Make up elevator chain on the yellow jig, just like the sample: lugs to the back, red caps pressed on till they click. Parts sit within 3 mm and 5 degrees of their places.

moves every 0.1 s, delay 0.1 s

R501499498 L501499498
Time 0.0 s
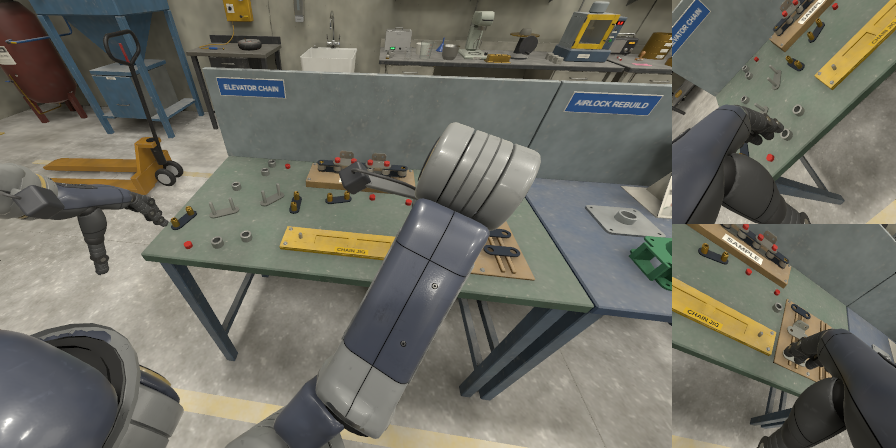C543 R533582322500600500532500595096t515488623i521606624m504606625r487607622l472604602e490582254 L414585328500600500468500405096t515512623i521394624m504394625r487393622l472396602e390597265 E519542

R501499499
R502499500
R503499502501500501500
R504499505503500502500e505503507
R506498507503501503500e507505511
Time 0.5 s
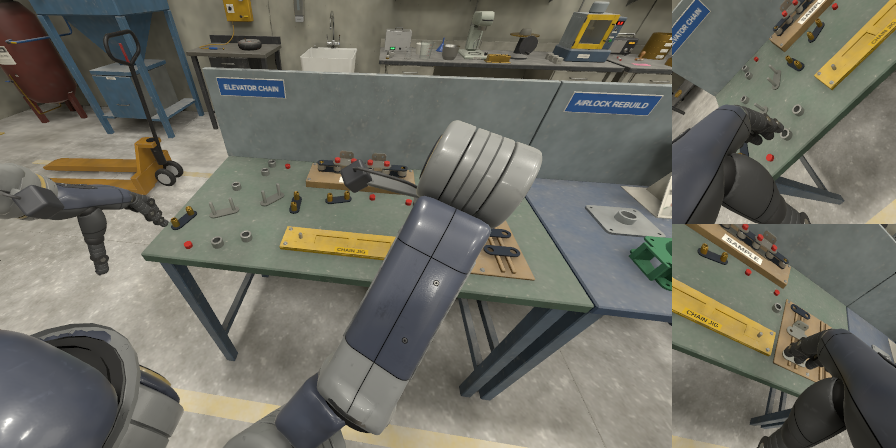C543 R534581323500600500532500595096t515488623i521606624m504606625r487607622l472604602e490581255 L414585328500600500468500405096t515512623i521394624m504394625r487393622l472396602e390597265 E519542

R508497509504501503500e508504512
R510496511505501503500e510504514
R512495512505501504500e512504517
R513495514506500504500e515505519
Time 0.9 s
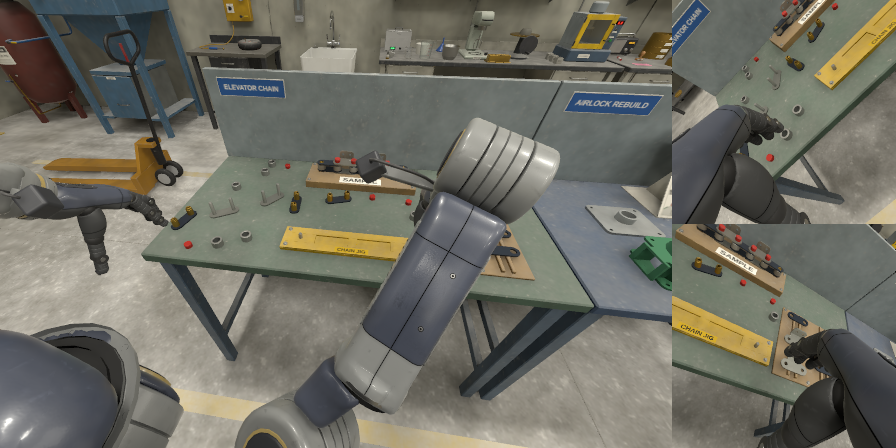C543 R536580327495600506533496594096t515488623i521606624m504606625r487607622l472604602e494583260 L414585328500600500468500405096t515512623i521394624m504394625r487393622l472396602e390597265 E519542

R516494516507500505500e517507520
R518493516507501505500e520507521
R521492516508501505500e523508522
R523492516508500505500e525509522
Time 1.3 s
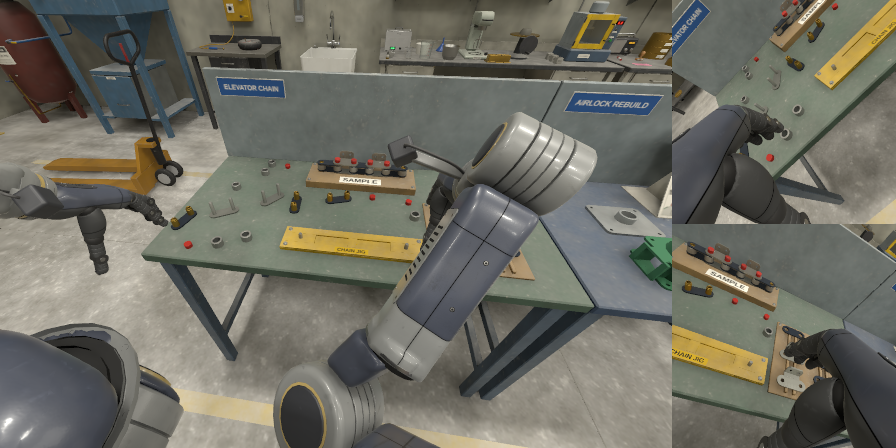C543 R543578335489598515534490593096t515488623i521606624m504606625r487607622l472604602e501586269 L414585328500600500468500405096t515512623i521394624m504394625r487393622l472396602e390597265 E519542

R525491516509500505500e529509522
R527490515509500505500e532510521
R530491513509500505500e537510521
R532490511510499506500e538511519
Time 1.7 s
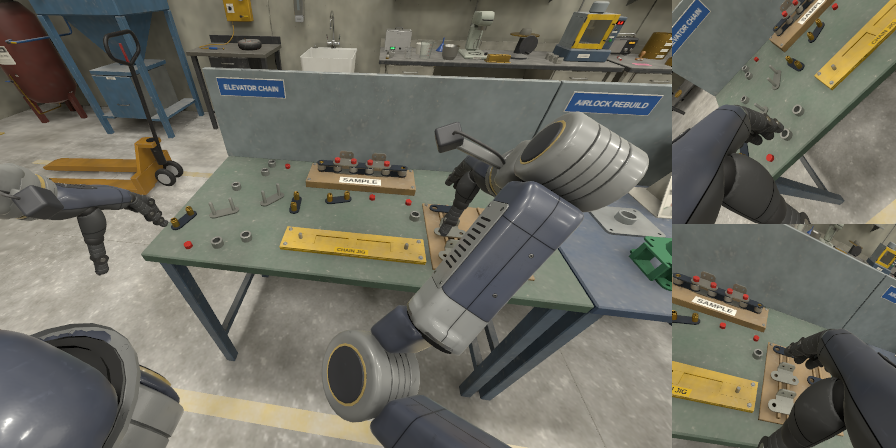C543 R554574344481594529535480591096t515488623i521606624m504606625r487607622l472604602e518591281 L414585328500600500468500405096t515512623i521394624m504394625r487393622l472396602e390597265 E519542

R534490508510499505500e541511516
R535489505510499505500e543512513
R536490502509498505500e546511511
R538490498509497505500e548510508
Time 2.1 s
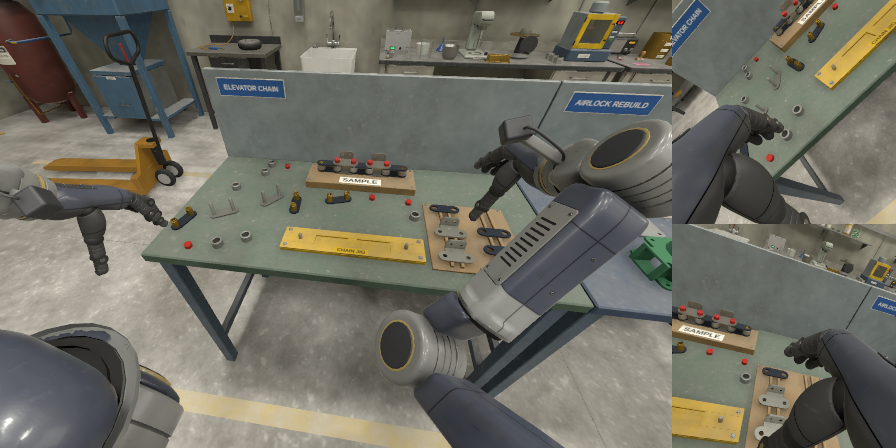C543 R567570348474588540536471589096t515488623i521606624m504606625r487607622l472604602e532594287 L414585328500600500468500405096t515512623i521394624m504394625r487393622l472396602e389597265 E519542

R538491494509497504500e549512503
R538492489509497504500e549513498
R537493485509497505500e549514493
R536492481508496504500e549512490
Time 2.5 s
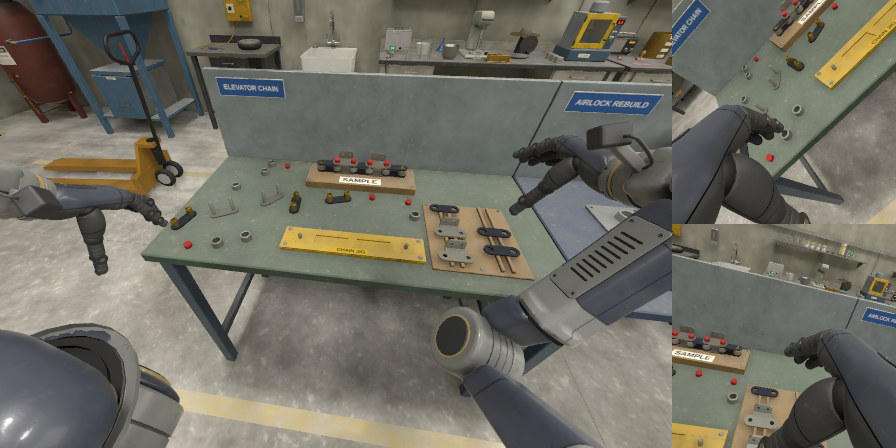C543 R583565347467581549534462586096t515488623i521606624m504606625r487607622l472604602e553599288 L414585328500600500468500405096t515512623i521394624m504394625r487393622l472396602e389597265 E519542

R535492477508495504500e549511486
R533492473508495502500e547510482
R530490471507496499500e545509478
R525489472506497496500e544506476 L500499499
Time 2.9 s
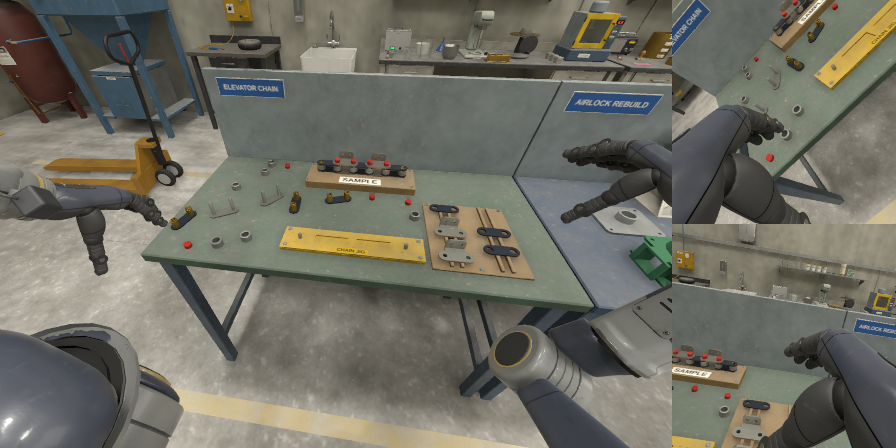C543 R598562338460573556531453583096t515488623i521606624m504606625r487607622l472604602e575604283 L414585328500600500468500405096t515512623i521394624m504394625r487393622l472396602e389597265 E519542

R520488474504497492500e543504473
R515490478502497487500e542501471
R510492482500497484500e540498469
R507497486498497482500e537496467
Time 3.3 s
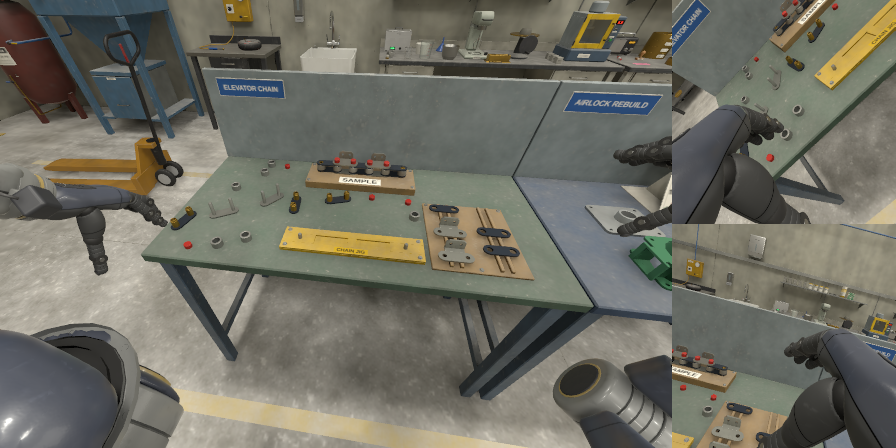C543 R607557327467574559520445581096t515488623i521606624m504606625r487607622l472604602e594606271 L413585328500600500468500405096t515512623i521394624m504394625r487393622l472396602e389597265 E519542

R506503488496498482500e533495466
R505509489494498484500e530495465
R505513490492498486500e527494464
R506518489491498488500e523493464
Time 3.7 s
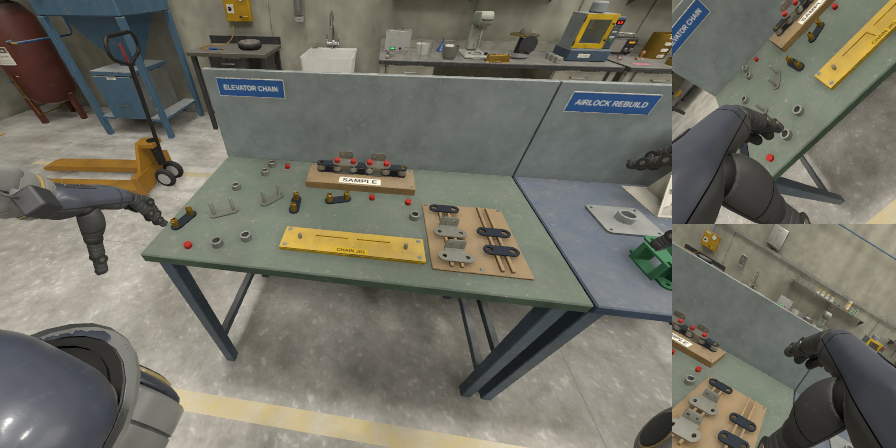C543 R611559322486584553503447585096t515488623i521606624m504606625r487607622l472604602e609604256 L413584328500600500468500405096t515512623i521394624m504394625r487393622l472396602e389597265 E519542

R506522488491497490500e519494463
R507525487490497491500e516494463
R508527486490498493500e513493464
R507529484489498495500e511493464
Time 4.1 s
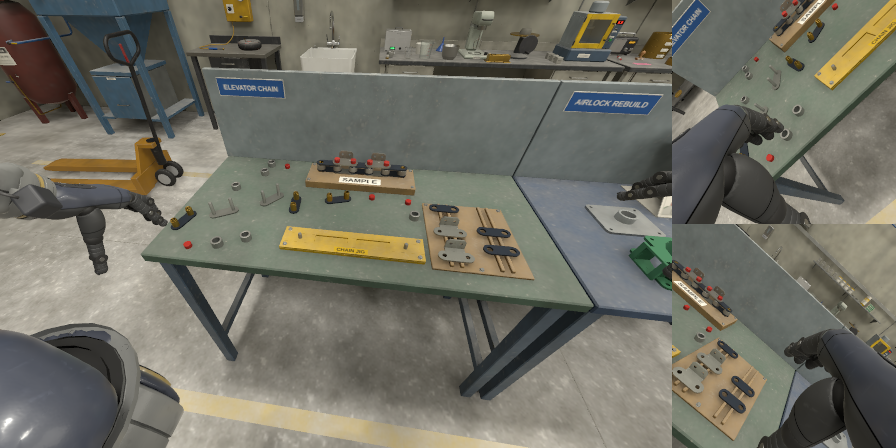C543 R614569317499592539491461592096t515488623i521606624m504606625r487607622l472604602e618601240 L413585328500600500468500405096t515512623i521394624m504394625r487393622l472396602e389597265 E519542

R507529483489499496500e508494467
R507529483490499498500e506494467
R506528482491499499500e504493468
R506527481491499500500e502494471
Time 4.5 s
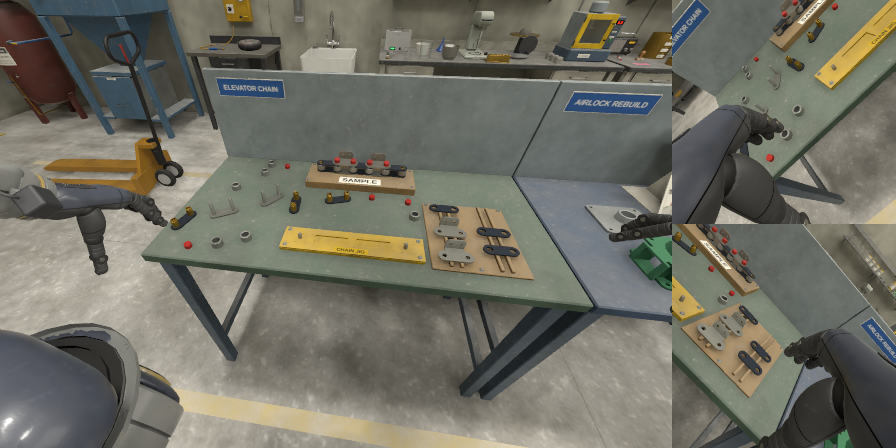C543 R617582310504597524487477596096t515488623i521606624m504606625r487607622l472604602e622598225 L413585328500600500468500405096t515512623i521394624m504394625r487393622l472396602e389597265 E519542

R505526482491500501500e501494474
R504524483492500501500e500494477 L500500499
R503521483493500501500e499495479
R503519484494500502500e498497482
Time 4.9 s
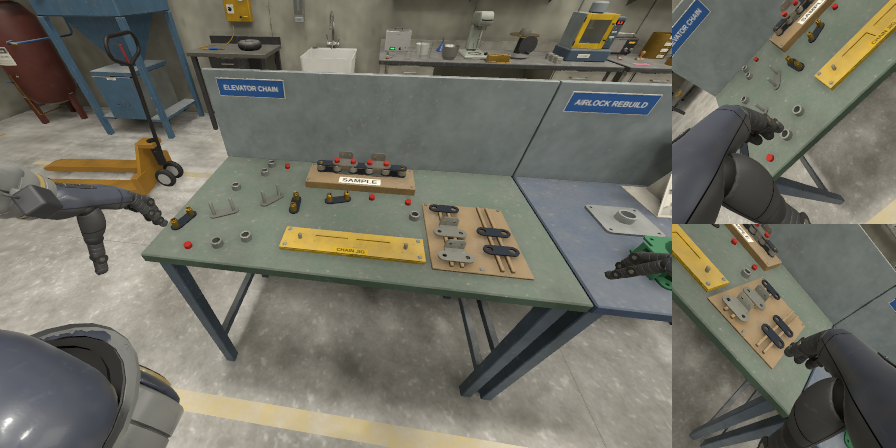C543 R619594302504599511487490599096t515488623i521606624m504606625r487607622l472604602e622596213 L413585328500600500468500405096t515512623i521394624m504394625r487393622l472396602e389597266 E519542

R502516486495500502500e498497485
R501513488496500502500e499496487
R500510490496500501500e500495490
R501508492497501501500e499498493
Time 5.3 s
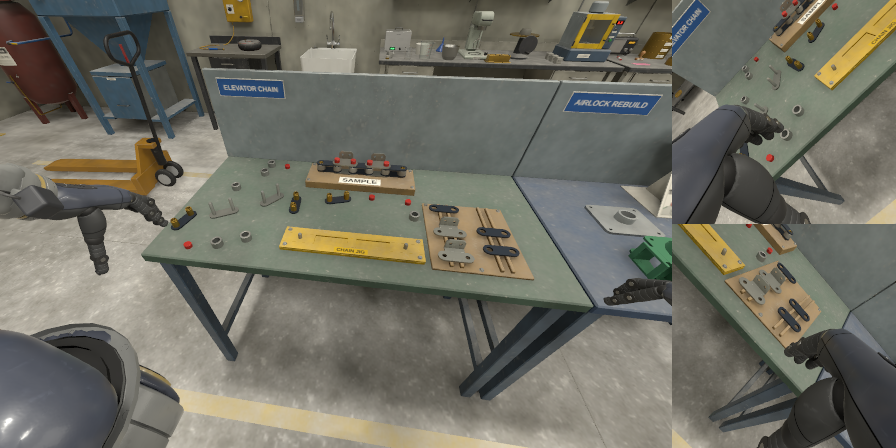C543 R620602296501600503487497599096t515488623i521606624m504606625r487607622l472604602e621594205 L414585329500600500468500405096t515512623i521394624m504394625r487393622l472396602e389597266 E519542

R500505495e498501496
Re499500498
hold
hold
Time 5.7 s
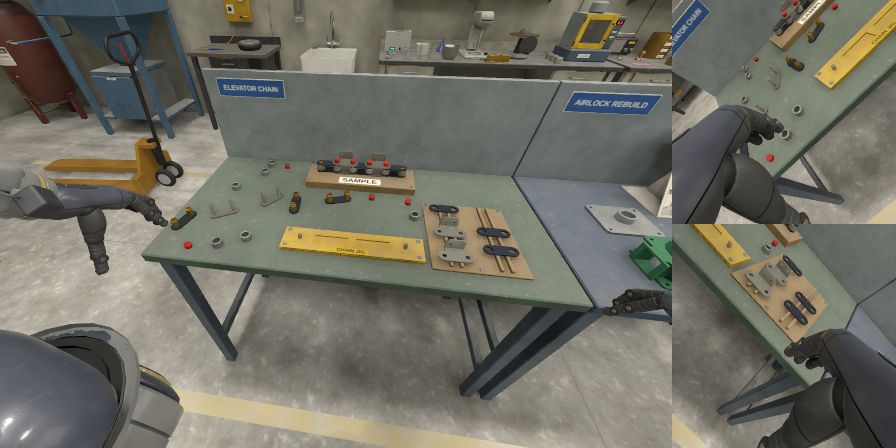C543 R620604294500600500488500599096t515488623i521606624m504606625r487607622l472604602e621594203 L414585329500600500468500405096t515512623i521394624m504394625r487393622l472396602e389597266 E519542

hold
hold
R500499498
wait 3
E492505
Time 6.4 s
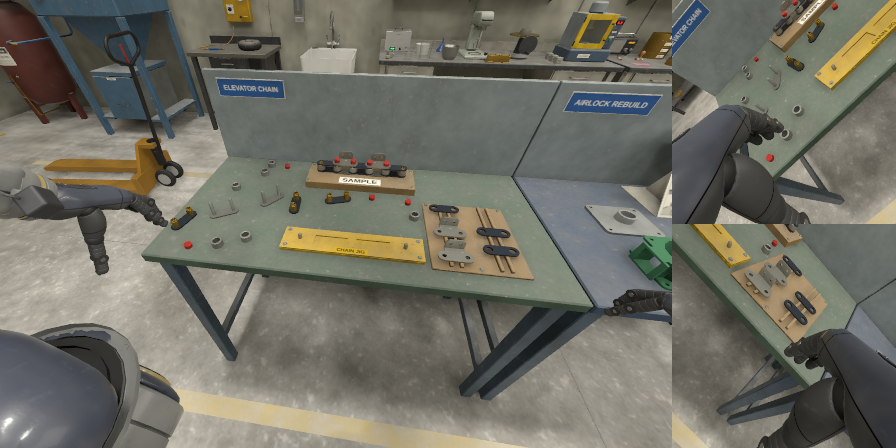C543 R621604293500600500488500599096t515488623i521606624m504606625r487607622l472604602e621594203 L414585329500600500468500405096t515512623i521394624m504394625r487393622l472396602e389597266 E519542

E470520
E444536
E429546
E436541
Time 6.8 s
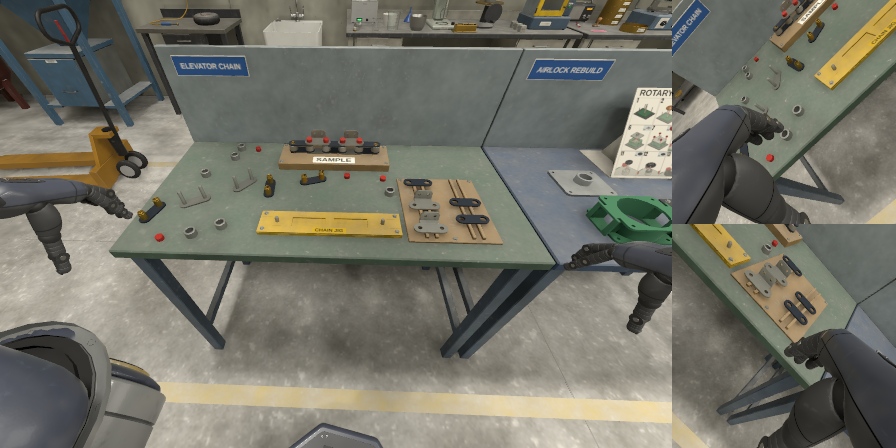C548 R610602311500600500474500596096t515488623i521606624m504606625r487607622l472604602e623592221 L400583316500600500482500402096t515512623i521394624m504394625r487393622l472396602e385595250 E510548

hold
hold
hold
hold
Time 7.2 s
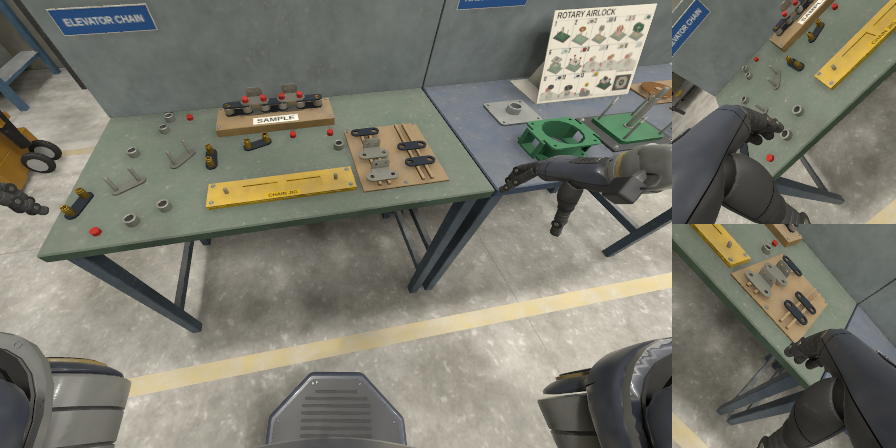C555 R594600330500600500457500590096t515488623i521606624m504606625r487607622l472604602e623590244 L386580298500600500500500400096t515512623i521394624m504394625r487393622l472396602e383593230 E500554

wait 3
B501501500
B506506498
B514513496
B523520493
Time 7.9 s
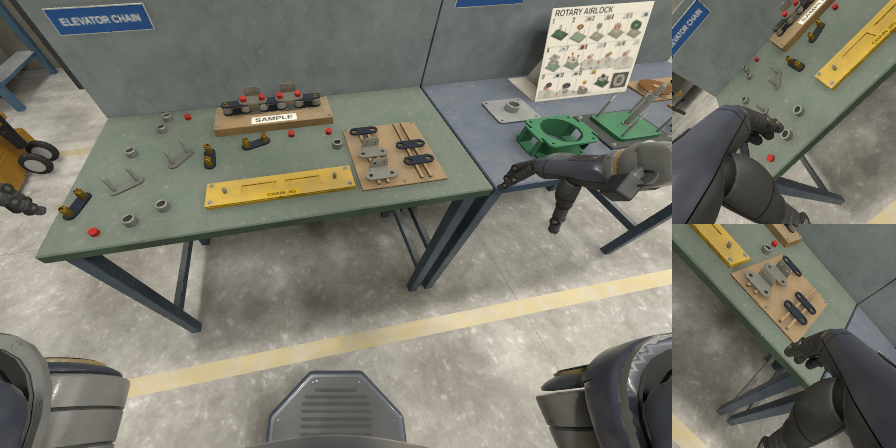C554 R593600331500600501457499590096t515488623i521606624m504606625r487607622l472604602e621590247 L386580298500600500500500400096t515512623i521394624m504394625r487393622l472396602e381593232 E500554

B531526491
B538532490
B543537489
B546540487
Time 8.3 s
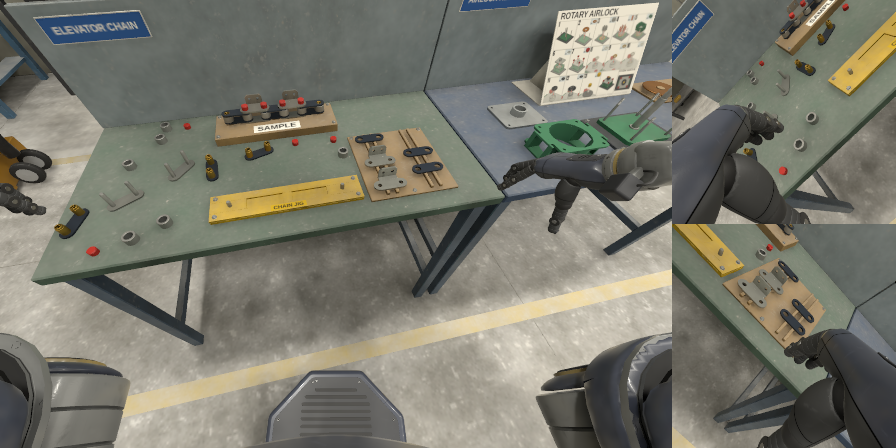C555 R593600331500600500457500590096t515488623i521606624m504606625r487607622l472604602e622590246 L386580298500600500500500400096t515512623i521394624m504394625r487393622l472396602e382593230 E500554

R499499499 B548541486
B549542486
B549542486
B547540487
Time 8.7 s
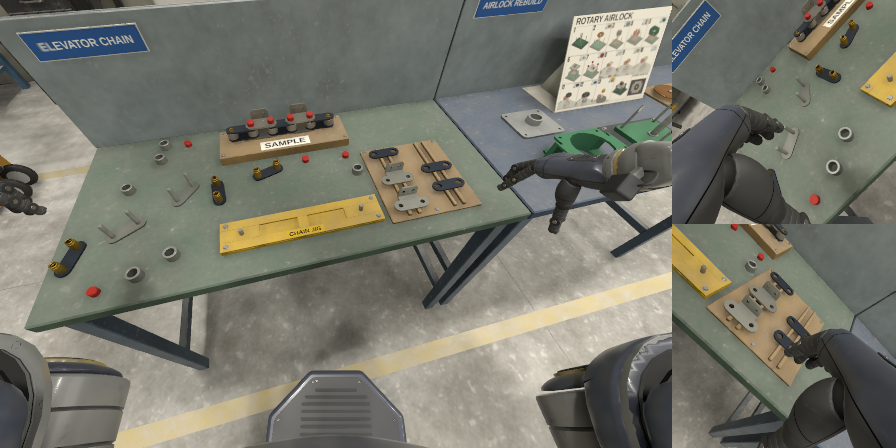C555 R593600330500600500457500590096t515488623i521606624m504606625r487607622l472604602e623590245 L386580298500600500500500400096t515512623i521394624m504394625r487393622l472396602e383593230 E500554

B543536488
B537532490
B530527491
B523521493
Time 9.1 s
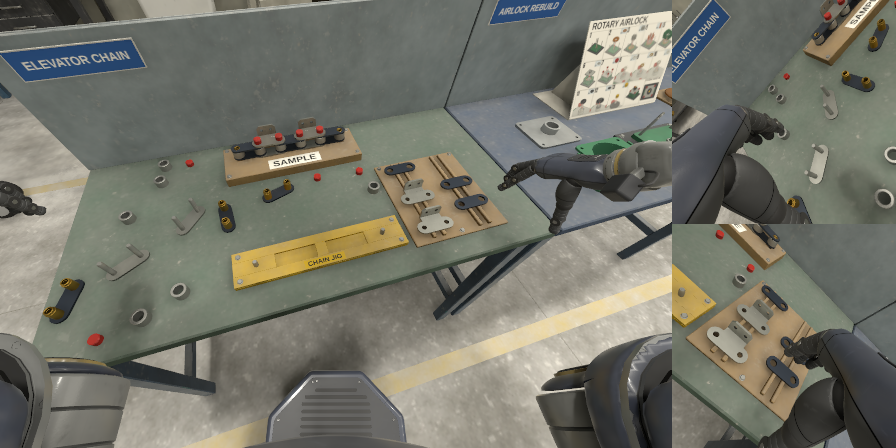C555 R593600330500600500457500590096t515488623i521606624m504606625r487607622l472604602e623589244 L386581297500600500500500400096t515512623i521394624m504394625r487393622l472396602e384593229 E500554

B516514495
hold
hold
hold
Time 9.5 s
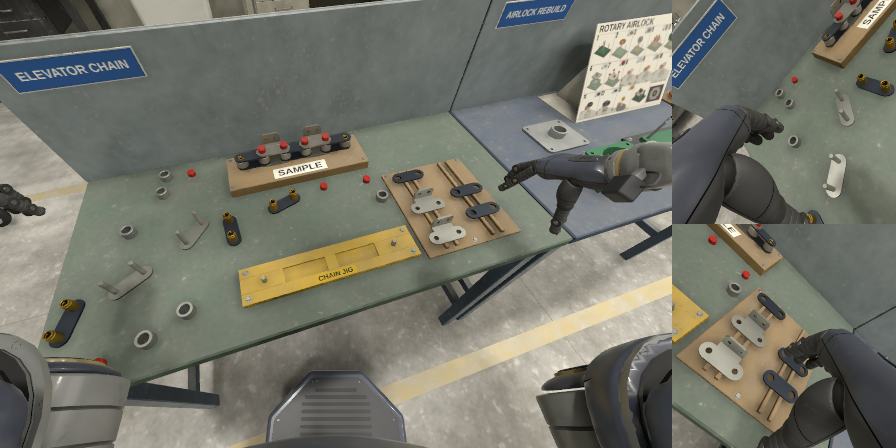C555 R594600330500600500457500590096t515488623i521606624m504606625r487607622l472604602e624589243 L386581297500600500500500400096t515512623i521394624m504394625r487393622l472396602e384593229 E500554

hold
hold
hold
hold
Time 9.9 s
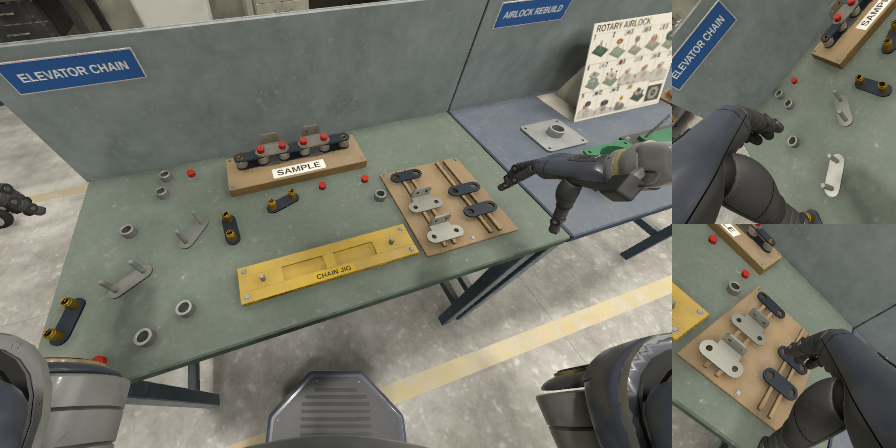C555 R593600331500600500457500590096t515488623i521606624m504606625r487607622l472604602e622590245 L386580297500600500500500400096t515512623i521394624m504394625r487393622l472396602e383593230 E500554

hold
hold
hold
L500503499
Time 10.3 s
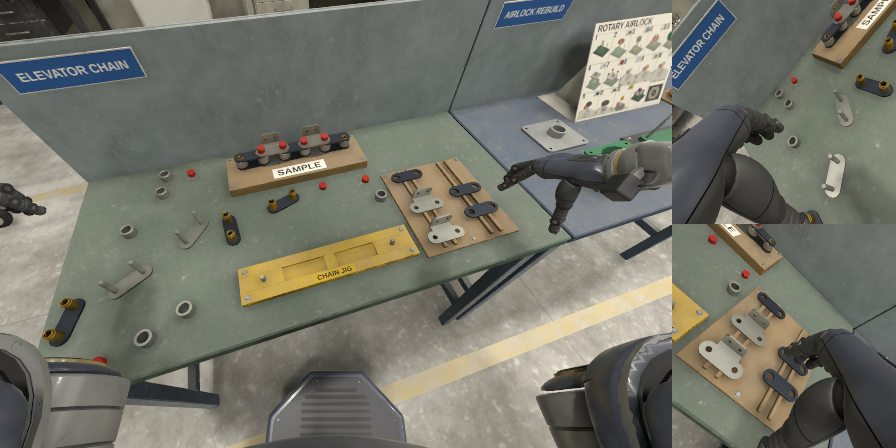C555 R593600330500600500457500590096t515488623i521606624m504606625r487607622l472604602e623589245 L386580297500600500500500400096t515512623i521394624m504394625r487393622l472396602e383593230 E500554

L500510497499499501500e504503491
L501517494e507505481
R500500499 L503523491499498501500e511508475
L506529489499498501500e516511471
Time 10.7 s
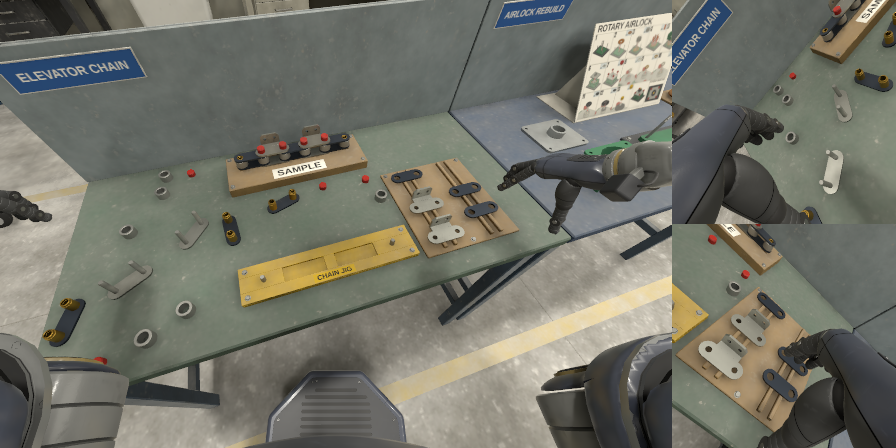C555 R593600330500600500457500590096t515488623i521606624m504606625r487607622l472604602e623590245 L386585296499600499501499400096t515512623i521394624m504394625r487393622l472396602e385595225 E500554

L511533488499499501500e520512468
L516535489500500500500e525513466
L522535490501501499500e529513466
L527532491503502498500e533514468
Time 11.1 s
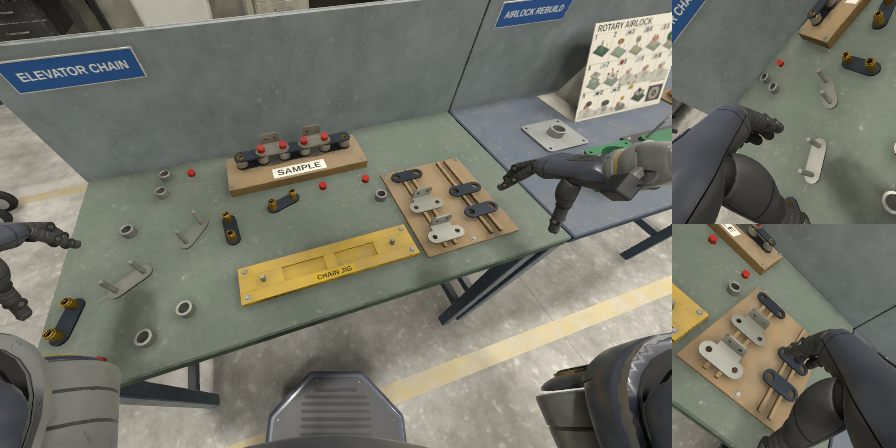C555 R593600331500600500457500590096t515488623i521606624m504606625r487607622l472604602e623590245 L391599292498600497503497400096t515512623i521394624m504394625r487393622l472396602e393600212 E500554

L532527493505502496500e534514471
L534521496507502496500e535513475
L534514500508502496500e534512480
L532508502509502496500e531510486
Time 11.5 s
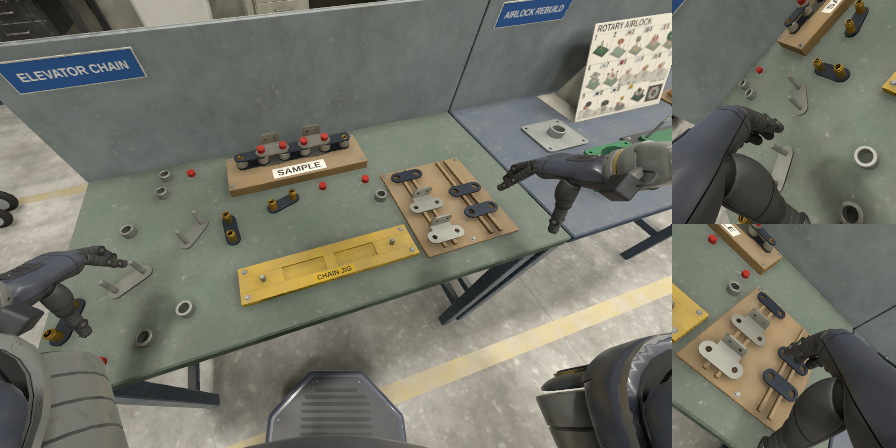C555 R593600331500600500457500590096t515488623i521606624m504606625r487607622l472604602e622590245 L404611290502600504500504400096t515512623i521394624m504394625r487393622l472396602e408606199 E500554

L528503503508502496500e526509490
L523500503507501496500e521506494
L516499503505501497500e514504496
L507499501
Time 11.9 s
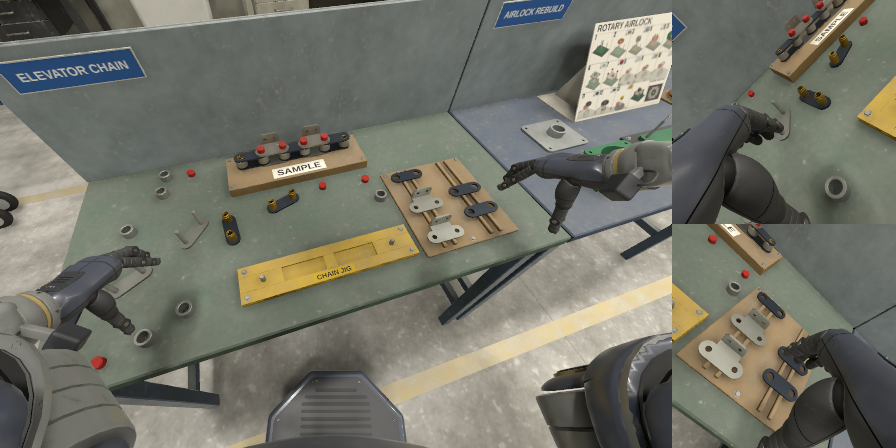C555 R593600331500600500457500590096t515488623i521606624m504606625r487607622l472604602e622590245 L418613292508598517498517401096t515512623i521394624m504394625r487393622l472396602e421610194 E500554

L502499500501500500500
hold
L499500499
hold
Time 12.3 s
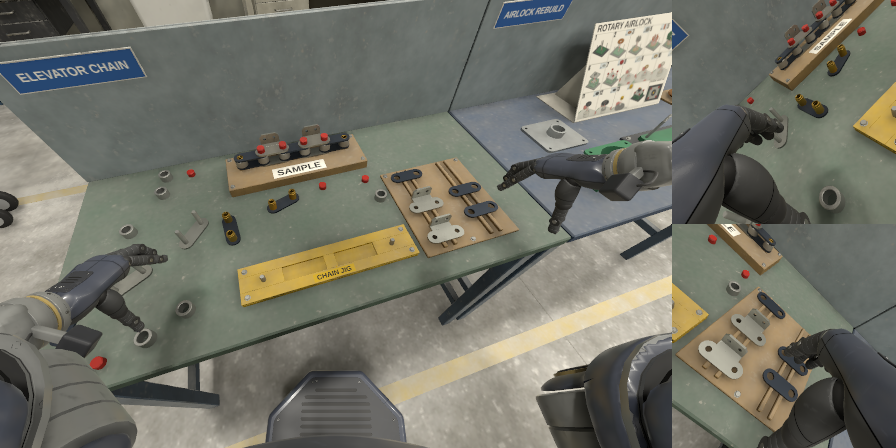C555 R593600331500600500457500590096t515488623i521606624m504606625r487607622l472604602e622590245 L419613293509598518498518402096t515512623i521394624m504394625r487393622l472396602e421610194 E500554

hold
hold
L499500498
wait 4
L500501499500500499500
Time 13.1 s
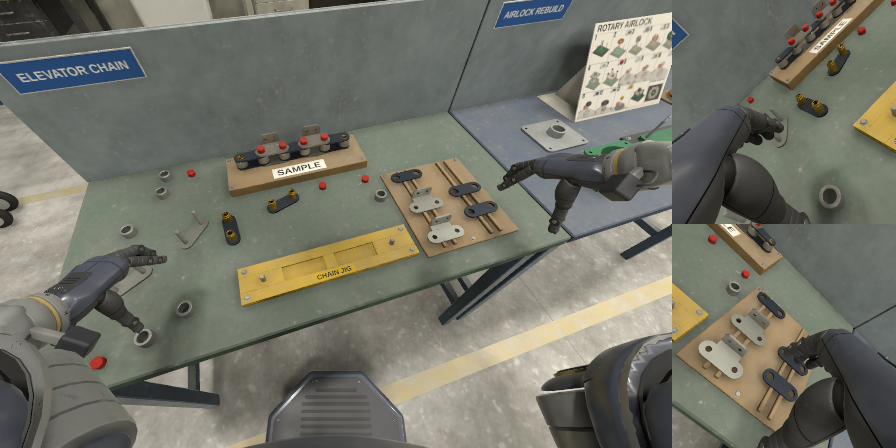C555 R593600331500600500457500590096t515488623i521606624m504606625r487607622l472604602e622590245 L419613292509598518498518402096t515512623i521394624m504394625r487393622l472396602e422610194 E500554

L502502499501500497500
L505502499501500495500
L507503500501499494500
L508505500501499493500e509500497
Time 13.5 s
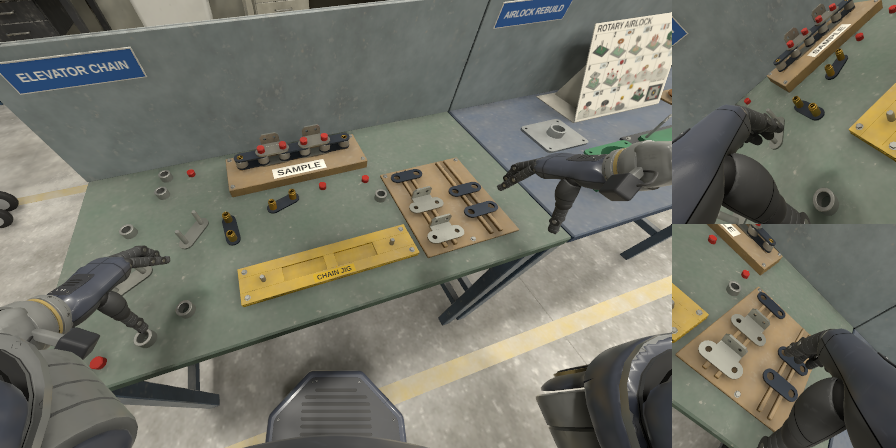C555 R593600331500600500457500590096t515488623i521606624m504606625r487607622l472604602e622590245 L421614292514597519499519402096t515512623i521394624m504394625r487393622l472396602e424611194 E500554

L510505500501499491500
L512504500501499489500
L514504502502499488500
L515504503503499487500
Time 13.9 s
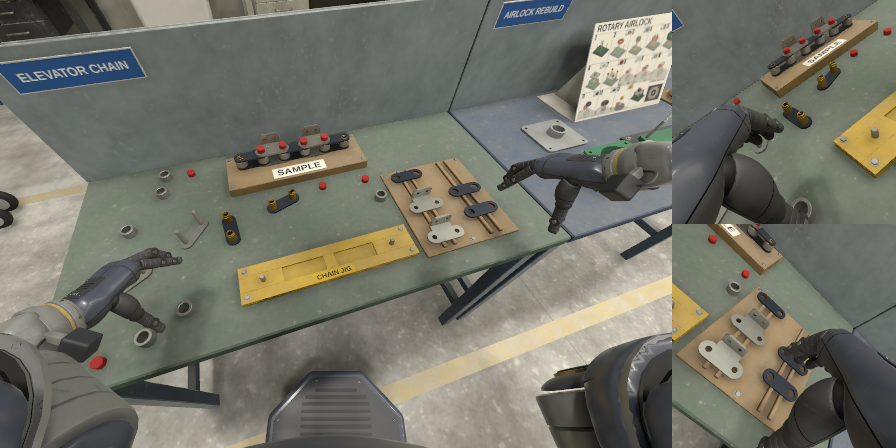C555 R593600331500600500457500590096t515488623i521606624m504606625r487607622l472604602e622590245 L427616293530593521504521402096t515512623i521394624m504394625r487393622l472396602e431613193 E500554

L516502504504499486500
L518500506505498484500
L519498507505498483500e522507503
L519496509506498483500e523508506
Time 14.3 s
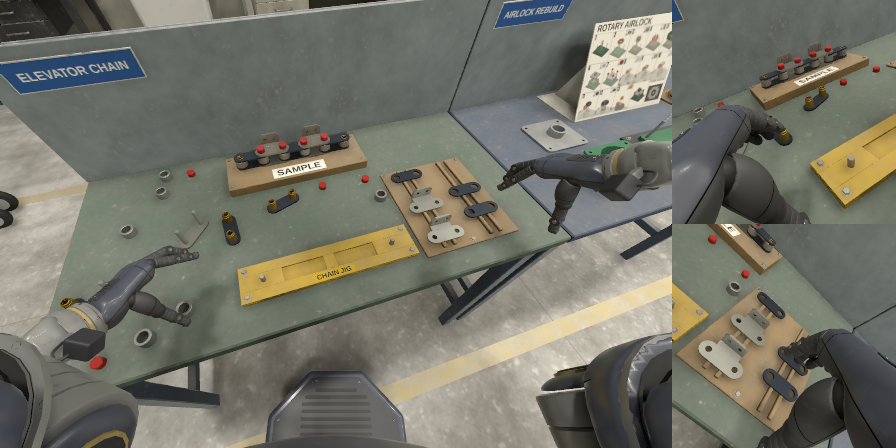C555 R593600331500600500457500590096t515488623i521606624m504606625r487607622l472604602e622590245 L435616296547584527511525404096t515512623i521394624m504394625r487393622l472396602e437615193 E500554

L519493511507498482500e524509507
L518490513508498481500e524509509
L517487514509498481500e524509511
L516484515510498482500e523509513
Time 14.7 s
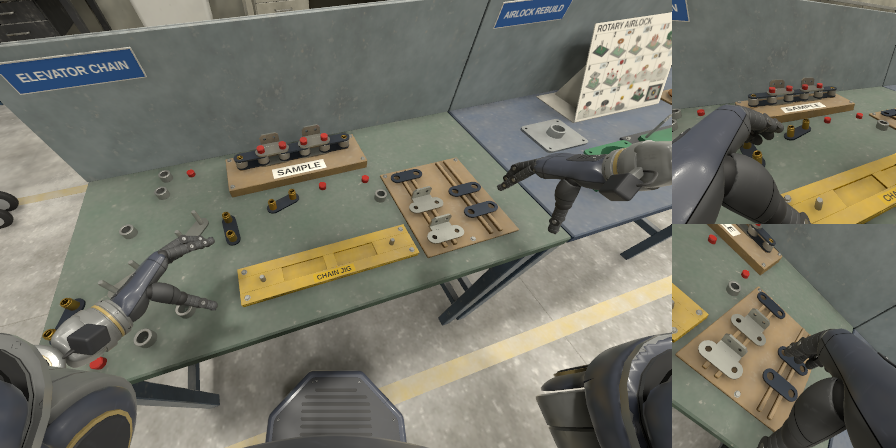C555 R593600331500600500457500590096t515488623i521606624m504606625r487607622l472604602e622590245 L444612302567564537522531408096t515512623i521394624m504394625r487393622l472396602e448619196 E500554

L515481515511499482500e522509515
L514480515510499483500e521508516
L513480513510500485500e520507517
L515481510509502488500e520506517
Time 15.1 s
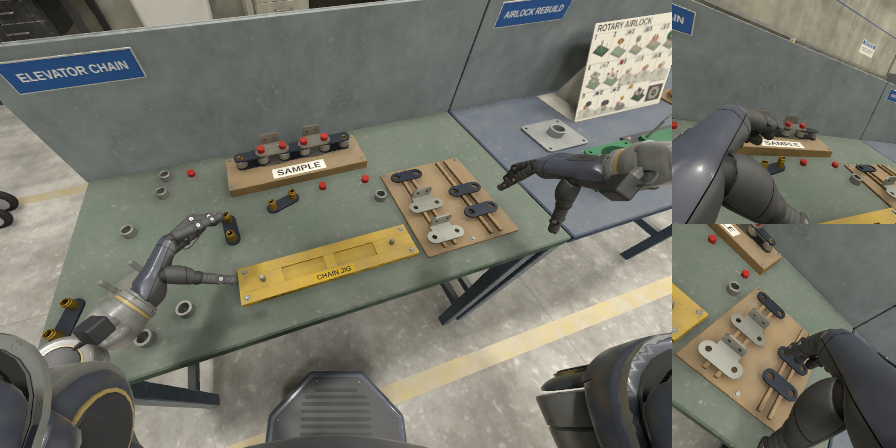C555 R593600331500600500457500590096t515488623i521606624m504606625r487607622l472604602e622590245 L452603309580538547532538413096t515512623i521394624m504394625r487393622l472396602e457623203 E500554

L517483506507503492500e520505517
L519486502505505497500e519504516
L521489498504506501500e519503516
L523492495503507504500e519502515
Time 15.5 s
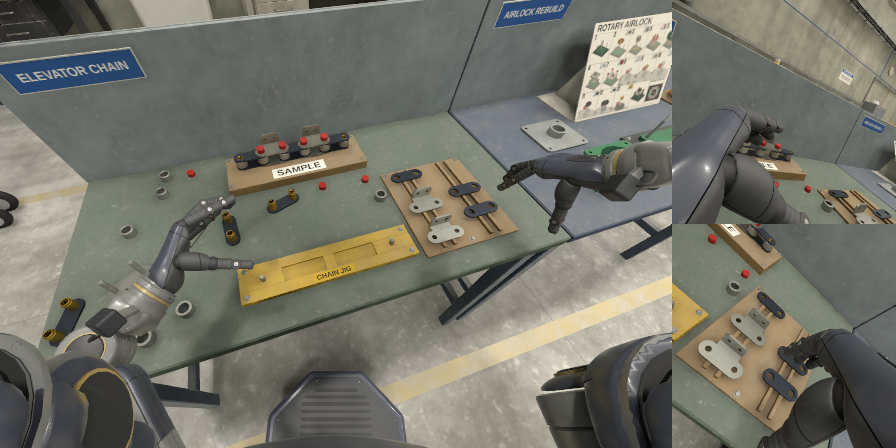C555 R593600331500600500457500590096t515488623i521606624m504606625r487607622l472604602e622590245 L460596312586526545531544415096t515512623i521394624m504394625r487393622l472396602e466625210 E500554

L523494493502507506500e519501515
L522494493502507506500e518500516
L520495494502507506500e516500517
L519495496501507505500e515499516
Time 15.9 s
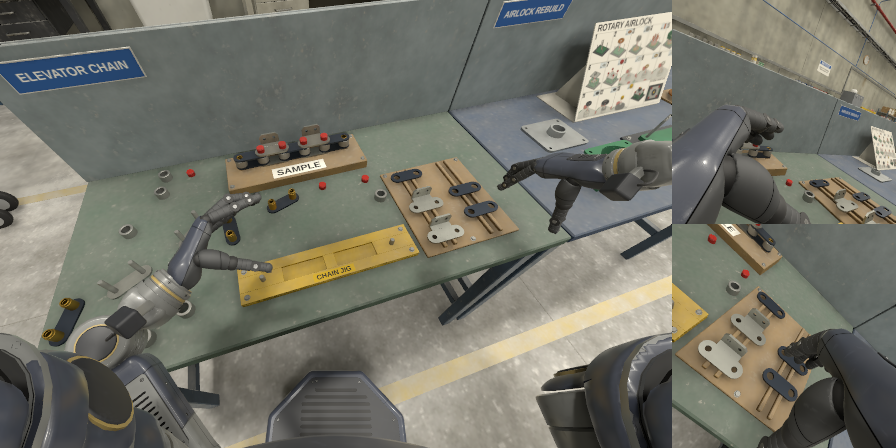C555 R593600331500600500457500590096t515488623i521606624m504606625r487607622l472604602e622589245 L470593309587532537518549414096t515512623i521394624m504394625r487393622l472396602e474625217 E500554

L519495499501506504500e514498515
L518495501501505502500e513498513
L518494503500504500500e513497511
L519492505500504499500e513496510
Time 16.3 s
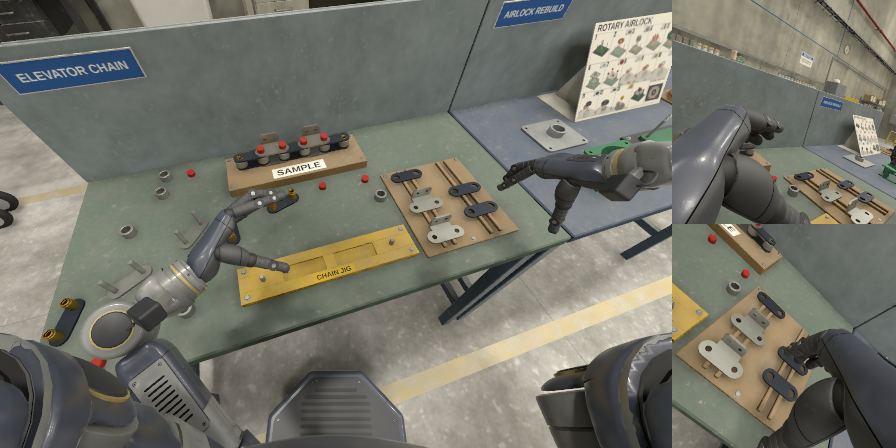C555 R593600330500600500457500590096t515488623i521606624m504606625r487607622l472604602e622590245 L480591310589536529508550414096t515512623i521394624m504394625r487393622l472396602e482624224 E500554

L519490505501504498500e512496510
L518489506502503498500e512496510
L517488506502503498500e512496510
L516487506502503498500e511496510
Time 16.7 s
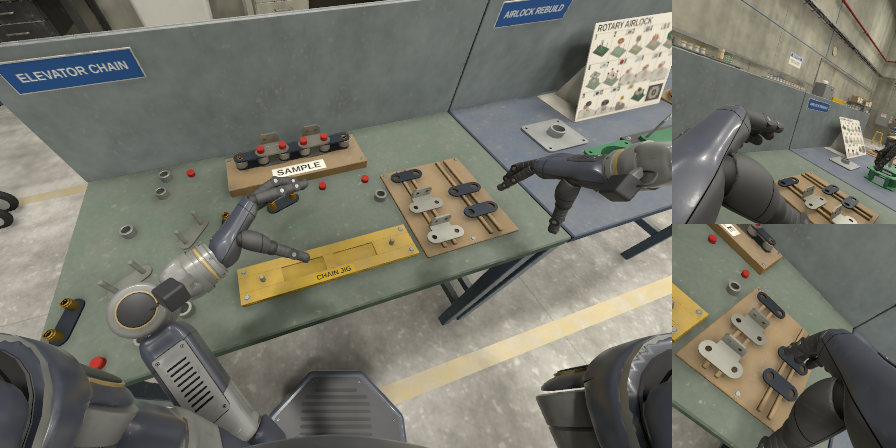C555 R593600330500600500457500590096t515488623i521606624m504606625r487607622l472604602e622590245 L488587312591534525505551414096t515512623i521394624m504394625r487393622l472396602e486623228 E500554

L515486505503502498500e510495509
L514485505503502499500e509496510
L512485505503502499500e508496512
L510485504503501499500e508496511
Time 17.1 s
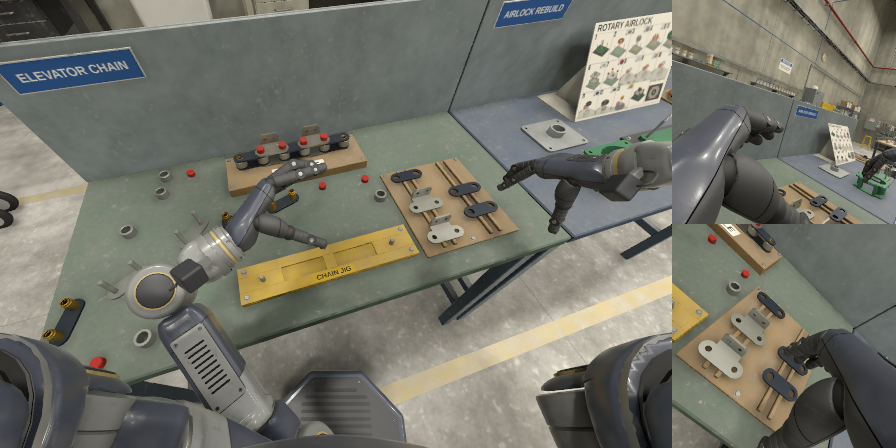C555 R593600330500600500457500590096t515488623i521606624m504606625r487607622l472604602e622590245 L495581315592531523502554416096t515512623i521394624m504394625r487393622l472396602e489621233 E500554

L509486504504501500500e507497510
L509486503504501500500e506497510
L507487502503501500500e505497509
L506488502503501500500e504497508
